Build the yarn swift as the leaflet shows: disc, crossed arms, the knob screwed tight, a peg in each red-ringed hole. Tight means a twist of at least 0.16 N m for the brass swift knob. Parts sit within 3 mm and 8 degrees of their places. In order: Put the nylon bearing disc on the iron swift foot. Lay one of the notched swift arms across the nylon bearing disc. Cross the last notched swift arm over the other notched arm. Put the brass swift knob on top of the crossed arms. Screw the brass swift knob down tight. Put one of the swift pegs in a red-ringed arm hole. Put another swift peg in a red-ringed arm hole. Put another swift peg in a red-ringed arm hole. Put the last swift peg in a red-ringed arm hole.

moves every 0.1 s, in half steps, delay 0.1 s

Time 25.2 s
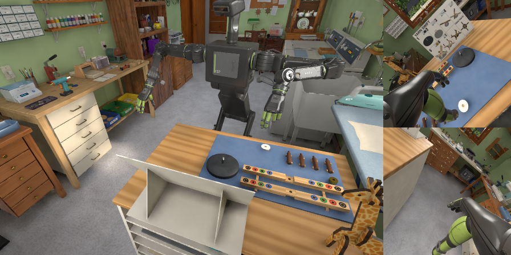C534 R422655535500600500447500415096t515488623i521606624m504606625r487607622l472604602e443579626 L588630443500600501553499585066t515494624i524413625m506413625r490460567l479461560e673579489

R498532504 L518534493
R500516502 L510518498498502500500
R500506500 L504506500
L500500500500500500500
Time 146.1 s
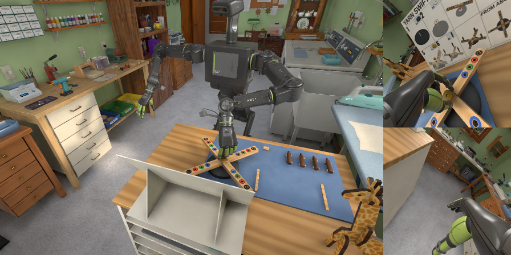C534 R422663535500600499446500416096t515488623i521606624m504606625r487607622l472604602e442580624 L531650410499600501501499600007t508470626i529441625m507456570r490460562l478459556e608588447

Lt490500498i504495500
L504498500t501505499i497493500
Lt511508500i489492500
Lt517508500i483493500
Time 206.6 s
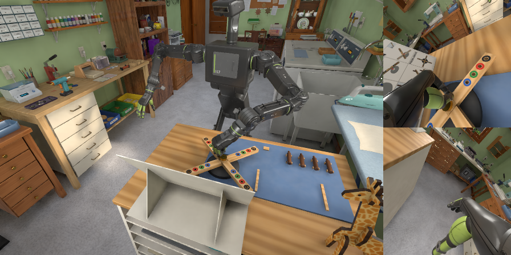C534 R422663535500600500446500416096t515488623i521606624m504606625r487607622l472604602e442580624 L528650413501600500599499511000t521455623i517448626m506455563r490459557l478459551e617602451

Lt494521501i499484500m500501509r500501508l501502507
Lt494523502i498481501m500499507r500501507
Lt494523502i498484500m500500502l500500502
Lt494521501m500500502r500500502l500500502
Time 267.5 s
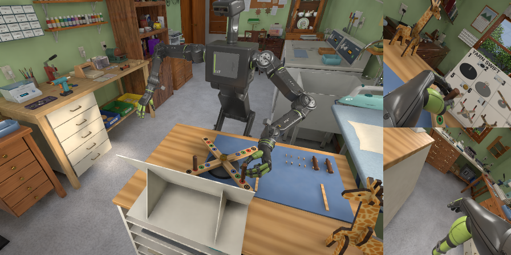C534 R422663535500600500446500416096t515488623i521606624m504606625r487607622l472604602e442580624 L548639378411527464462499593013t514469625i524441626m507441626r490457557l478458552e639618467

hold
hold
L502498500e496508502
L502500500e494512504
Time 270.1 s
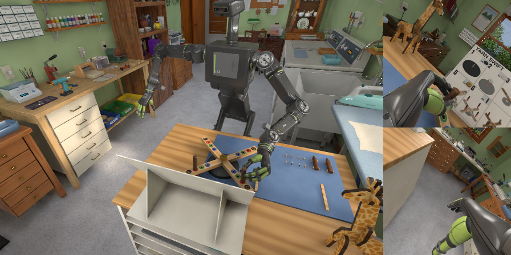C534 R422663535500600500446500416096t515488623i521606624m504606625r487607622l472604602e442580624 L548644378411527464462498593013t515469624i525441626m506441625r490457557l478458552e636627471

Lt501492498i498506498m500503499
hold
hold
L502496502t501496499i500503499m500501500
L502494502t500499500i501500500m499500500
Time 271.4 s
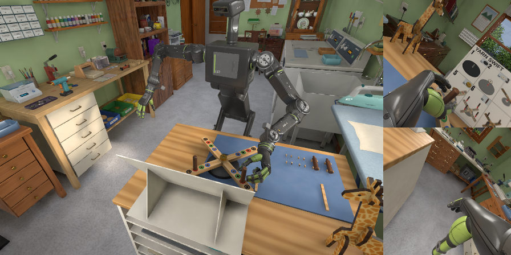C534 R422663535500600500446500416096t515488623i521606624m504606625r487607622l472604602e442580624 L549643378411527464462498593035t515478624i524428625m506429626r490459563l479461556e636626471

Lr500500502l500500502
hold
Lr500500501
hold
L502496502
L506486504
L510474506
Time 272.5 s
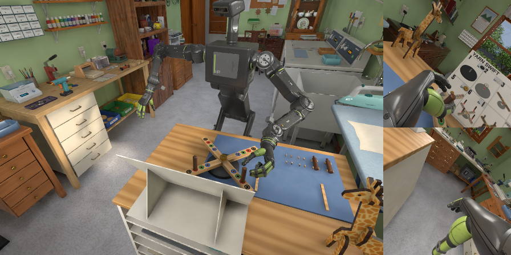C534 R422663535500600500446500416096t515488623i521606624m504606625r487607622l472604602e442580624 L552635379411527464462498593034t515478624i524428625m506429626r490460566l479461559e641621470

L541450517510494490500
L547470518514490486500e544430497
L551486518517490481500e540430499
L553490518519488479500e532444503
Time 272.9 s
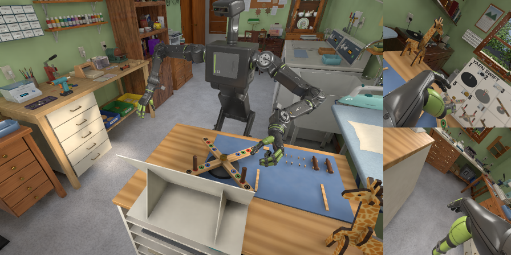C534 R422663535500600500446500416096t515488623i521606624m504606625r487607622l472604602e442580624 L560625382414535462458495590034t515478624i524428625m506429626r490460566l479461559e651608469

L553490520521488479500e526452505
L551490518521488479500
L551490518519488477500
L549490518519488477500
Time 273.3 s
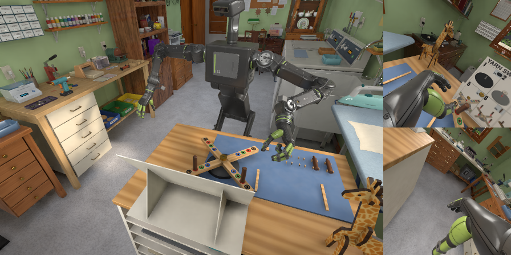C534 R422663535500600500446500416096t515488623i521606624m504606625r487607622l472604602e442580624 L571624386425553461448489585034t515478624i524428625m506429626r490460566l479461559e657597470

L549490518519488479500
L549492516519488479500
L551492516521488479500
L551490518521488479500
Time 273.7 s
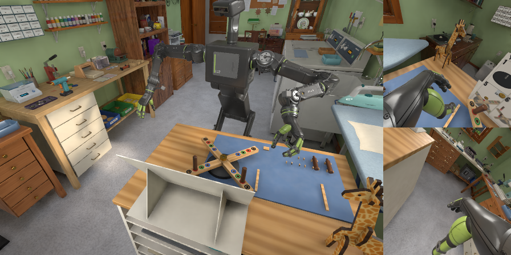C534 R422663535500600500446500416096t515488623i521606624m504606625r487607622l472604602e442580624 L581624389436567463440486579034t515478624i524428625m506429626r490460566l479461559e659591471

L551492518519486477500
L551494518519486477500
L549502516521488479500
L551510516521488479500
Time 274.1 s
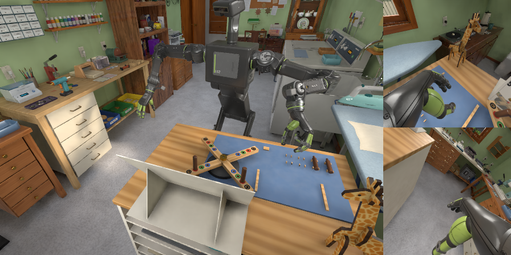C534 R422663535500600500447500416096t515488623i521606624m504606625r487607622l472604602e442580624 L594623393453583470429486569034t515478624i524428625m506429626r490460566l479461559e660589471

L549516516519488479500
L549522516519486479500
L549524514519486477500
L549522514519488477500
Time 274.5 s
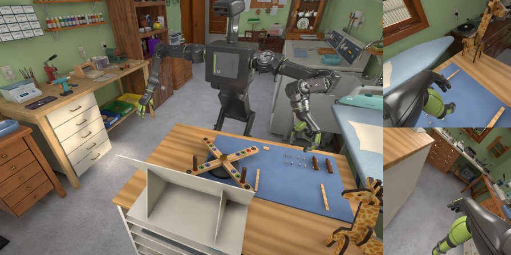C534 R422663535500600500446500416096t515488623i521606624m504606625r487607622l472604602e442580624 L605627397469593479421487560034t515478624i524428625m506429626r490460566l479461559e659589470

L551522514521488479500
L551524514521486479500
L551524516519486477500
L549522516519488477500
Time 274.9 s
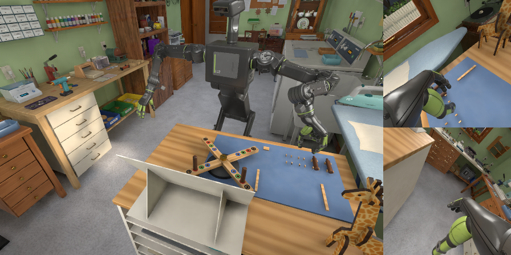C534 R422663535500600500446500416096t515488623i521606624m504606625r487607622l472604602e442580624 L616632400486599492414492550034t515478624i524428625m506429626r490460566l479461559e658590469

L549522516519488479500
L549522516519486479500
L549524516519486479500
L549526516519488479500
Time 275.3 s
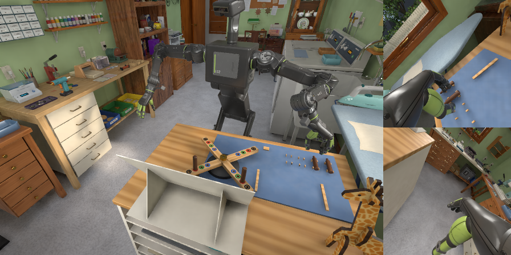C534 R422663535500600500446500416096t515488623i521606624m504606625r487607622l472604602e442580624 L627638404501600506409499541034t515478624i524428625m506429626r490460566l479461559e656592468

L542538513515490483500
L530550507512494488500
L518556503
L510554502502498498500
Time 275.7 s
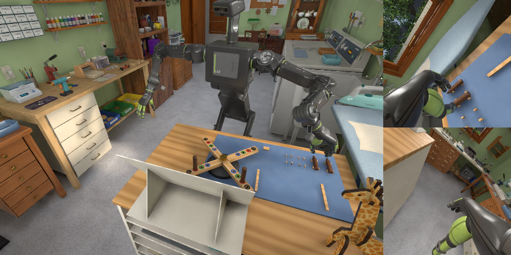C534 R422663535500600500446500416096t515488623i521606624m504606625r487607622l472604602e442580624 L636646407513598518406506535034t515478624i524428625m506429626r490460566l479461559e654595467

L506542500e496506498
L502528500
L502512500
hold
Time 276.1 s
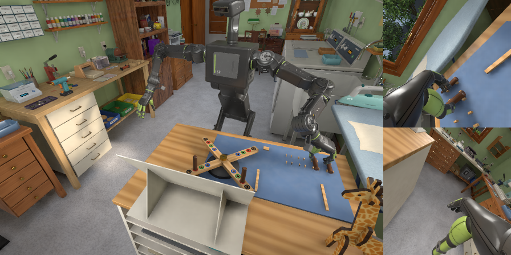C534 R422663535500600500446500416096t515488623i521606624m504606625r487607622l472604602e442581624 L638655407514597519406506534034t515478624i524428625m506429626r490460566l479461559e653597467

hold
hold
L500500502
L500504504
L498508504
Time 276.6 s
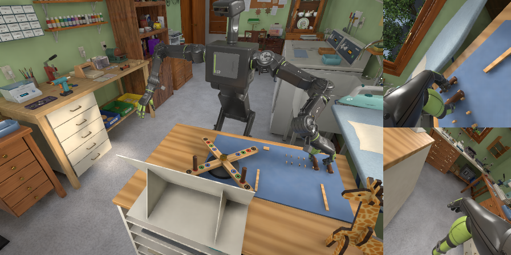C534 R422663535500600500446500416096t515488623i521606624m504606625r487607622l472604602e442581624 L638657407513597519406506534034t515478624i524428625m506429626r490460566l479461559e653597467

L498510504
L498510502
L500510502
L500510500
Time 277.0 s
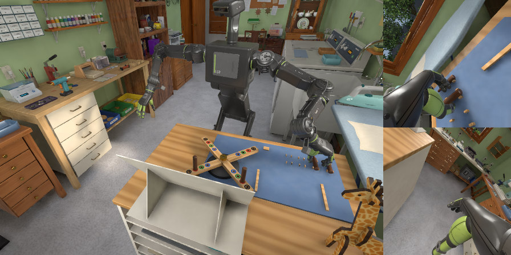C534 R422663535500600500446500416096t515488623i521606624m504606625r487607622l472604602e442581624 L637659407513597519406506534034t515478624i524428625m506429626r490460566l479461559e653598467

L500510502
L500508502
L500506502
L500504502
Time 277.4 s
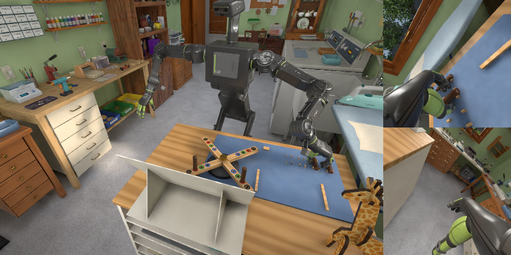C534 R422663535500600500446500416096t515488623i521606624m504606625r487607622l472604602e442581624 L637661407513597519406506534034t515478624i524428625m506429626r490460566l479461559e652599467

L500504502
L502502502
hold
L502498502t501500500
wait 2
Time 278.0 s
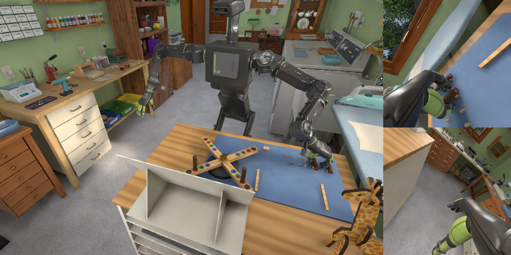C534 R422663535500600500446500416096t515488623i521606624m504606625r487607622l472604602e442581624 L637662407513597519406506534035t515478624i524428625m506429626r490460566l479461559e652600467

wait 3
Lt500495500i500505500m501505500
hold
Lt500495500i500505500m500506500
Lt500495500i500505500m500506500
Li500505500m500506500
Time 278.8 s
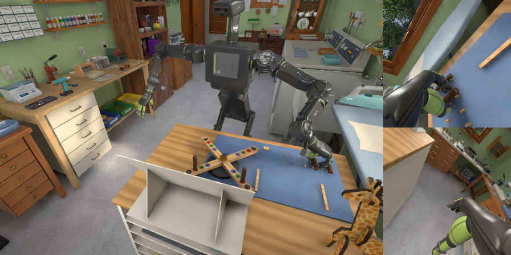C534 R422663535500600500446500416096t515488623i521606624m504606625r487607622l472604602e442581624 L637662407513597519406506534026t515474624i524433625m507433626r490460566l479461559e652600467

Lt500495500i500505500m500506500
Lt500496500i500506500m500506500
Lt500500499i500506500m500501500
Lt500498500i500501500m500503499
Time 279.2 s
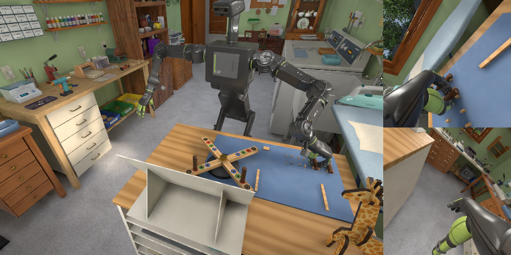C534 R422663535500600500446500416096t515488623i521606624m504606625r487607622l472604602e442581624 L637662407513597519406506534015t515470625i524439626m507440626r490460566l479461559e652600467

Lt500493499i499502499m499504498r500500499
Lt501488497i499504498m499506497r500500497l500500497
Lt501488496i499505498m499506497l501500497
Lr500500497
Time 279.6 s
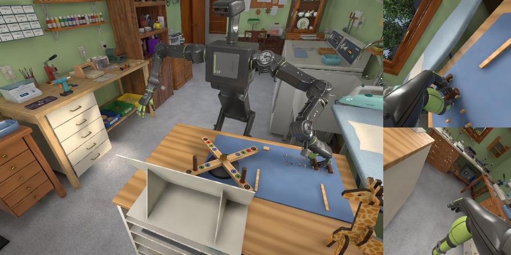C534 R422663535500600500446500416096t515488623i521606624m504606625r487607622l472604602e442581624 L637662407513597519406506534014t515469625i524440626m506440626r490460565l478461558e652600467

Lt501489497m500507497r500500497l501499498
Ll500500498
Lr500500497l500500498
Lr500500497l500500498
L500496502
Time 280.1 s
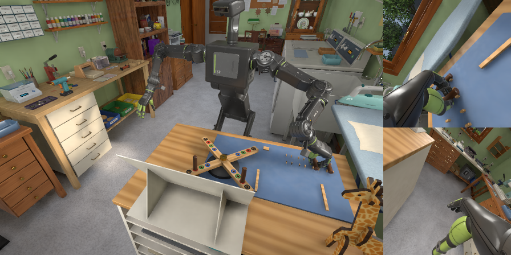C534 R422663535500600500446500416096t515488623i521606624m504606625r487607622l472604602e442581624 L637662407513597519406506534013t515469624i524440625m506441626r491460560l479460555e652600467

L500494502r500499498l500499498
L500490502
L502486502
L502482502r499499499l500499499
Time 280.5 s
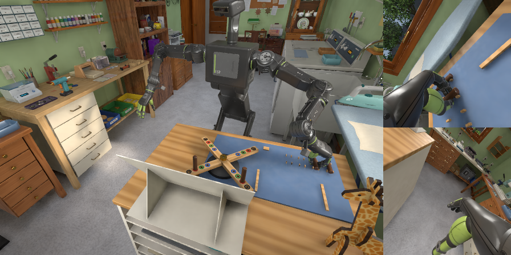C534 R422663535500600500446500416096t515488623i521606624m504606625r487607622l472604602e442581624 L637662407513597519406506534013t515469624i524440625m506441626r491459558l479459552e652599467

L500480502
L500478502
L500476500r500499499
L500474502
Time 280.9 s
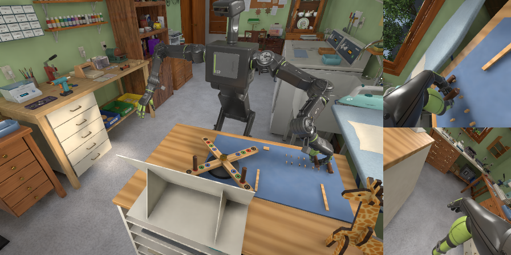C534 R422663535500600500446500416096t515488623i521606624m504606625r487607622l472604602e442581624 L637658407513597519406506534013t515469624i524440625m506441626r490458557l478458551e653598467

L500474502
L492472504496504502500
L478472509494506508500
L462472515490508514500
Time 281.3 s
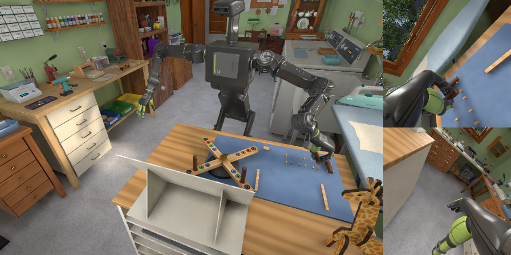C534 R422663535500600500446500416096t515488623i521606624m504606625r487607622l472604602e442581624 L637653407513598518407506535013t515469624i524440625m506441626r490458556l478458551e654596467

L449470520487512518500
L439470522485516521500
L437470524485516523500
L437470524485514523500
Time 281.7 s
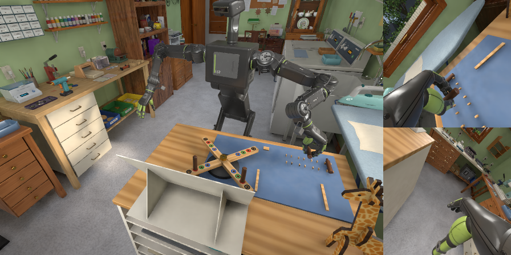C534 R422663535500600500446500416096t515488623i521606624m504606625r487607622l472604602e442581624 L626647410502600508410498543013t515469624i524440625m506441626r490458556l478458551e658593470

L439470522487514522500
L437472520487516522500
L437472522485516523500
L437472524485514523500
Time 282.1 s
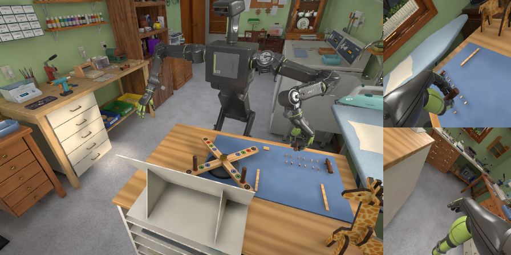C534 R422663535500600500446500416096t515488623i521606624m504606625r487607622l472604602e442581624 L611641415486599498416490553013t515469624i524440625m506441626r490458556l478458551e661590472

L439472522485514523500
L439474522485516523500
L439474520485516523500
L439474520485516523500
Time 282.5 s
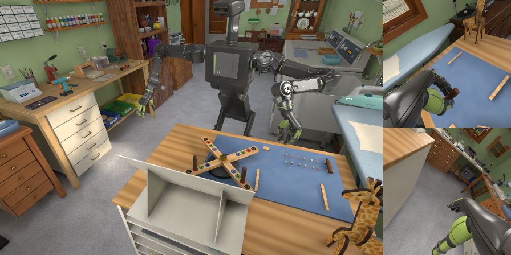C534 R422663535500600500446500416096t515488623i521606624m504606625r487607622l472604602e442581624 L597635419470595489425484564013t515469624i524440625m506441626r490458556l478458551e662588473

L437474520485516523500
L437474520485514523500
L437478520485514523500
L439486520485516523500
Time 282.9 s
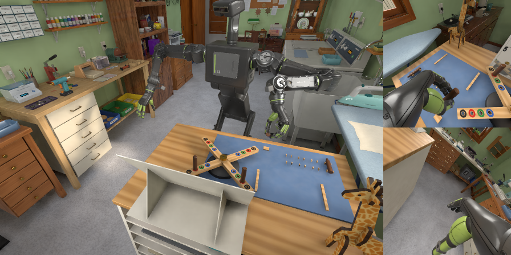C534 R422663535500600500446500416096t515488623i521606624m504606625r487607622l472604602e442581624 L583629423453587483436480574013t515469624i524440625m506441626r490458556l478458551e662589473

L439494520485516523500e496508496
L437500520485516523500e490512492
L437500520485516523500e490520492
L439500520485516523500i499505498m500506498r500499499
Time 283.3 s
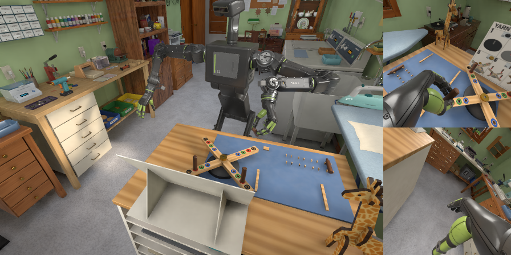C534 R422663535500600500446500416096t515488623i521606624m504606625r487607622l472604602e442580624 L568627427438576480448480583013t515469624i524440625m506441626r490458556l478458551e660591471

L439500520485516523500
L437502520485514523500
L437502520485514523500
L437502520485516523500
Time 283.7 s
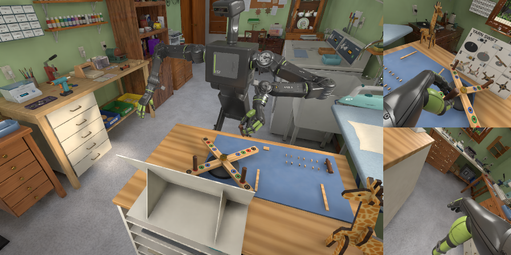C534 R422663535500600500446500416096t515488623i521606624m504606625r487607622l472604602e442581624 L556627430426564480460482590013t515469624i524440625m507441626r490457556l478458551e656598470

L439502518485516523500
L439502518485514523500
L439502518485514523500
L439502518485514523500
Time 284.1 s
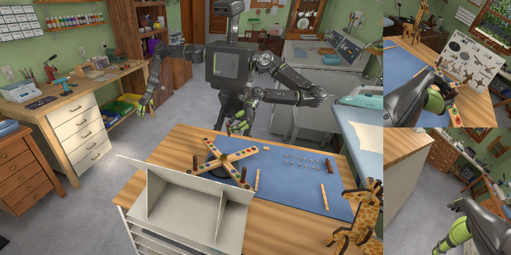C534 R422663535500600500446500416096t515488623i521606624m504606625r487607622l472604602e442581624 L539627435413547483474487596013t515469624i524440625m507441626r490457556l478458551e650609469

L439502518483516523500e466550507
L441504518485514523500e466548509
L447510516487512520500e467552517
L460520513490510514500e473556529
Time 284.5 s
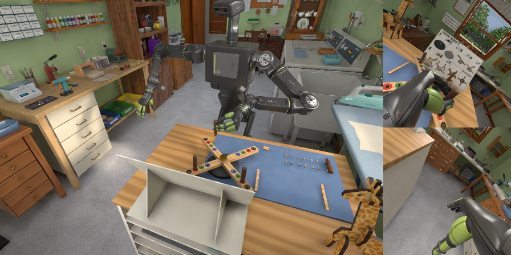C534 R422663535500600500446500416096t515488623i521606624m504606625r487607622l472604602e442581624 L525628439405530489487495599013t515469624i524440625m507441626r490457556l478458551e643620470

L480532507494506508500e483554537
L494534502e493542534
L500528502e497530528
L504518500
